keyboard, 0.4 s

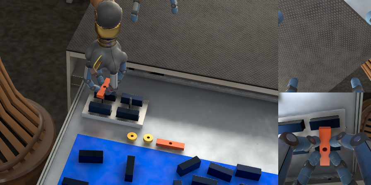R -27 1039 1154, 0 100 0, -46 0 89, 30, tips 0 -25 178, 25 1 178, 2 24 178, -24 -1 178. L 94 871 1424, 0 100 0, -33 0 -94, 195, tips 0 110 179, 110 0 179, 0 -110 179, -110 0 179. Camera 1147, 6 68 74, 100 -8 0

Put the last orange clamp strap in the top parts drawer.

R> d38 r3 s16 e13 x15
